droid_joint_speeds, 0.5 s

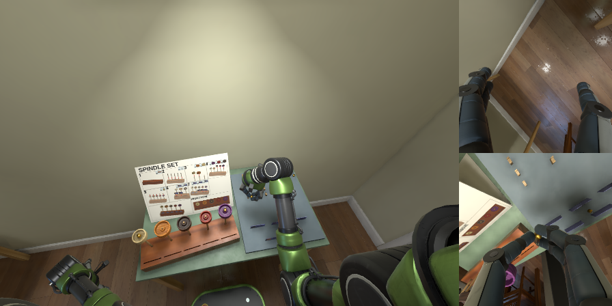R joints 0 1 122 35 -100 132, 468 -159 1015, 0 0 -100, -48 -87 1, 0, tips 0 -9 146, 12 7 146, -12 9 147. L joints 54 3 75 -6 -92 -14, 322 558 741, 30 29 -91, -71 -57 -42, 126, tips 0 75 145, 12 -74 147, -12 -74 147. Torso joints 713. Base. Head -9 49. Camera 110 -11 1716, 65 -10 -75, -15 -99 0

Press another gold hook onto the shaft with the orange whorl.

[-0.44, 0.18, 0.07, -0.14, -0.06, 0.38, 1.00, 0.000, 0.000, 0.000, 0.000, 0.000, 0.000, 0.000, 0.000, 0.000, 0.00, 0.00, 0.00, 0.00, 0.00, 0.00, 0.00, 0.000, 0.000, 0.000, 0.000, 0.000, 0.000, 0.000, 0.000, 0.000, 0.000, 0.000, 0.000, 0.000, 0.00, 0.00]
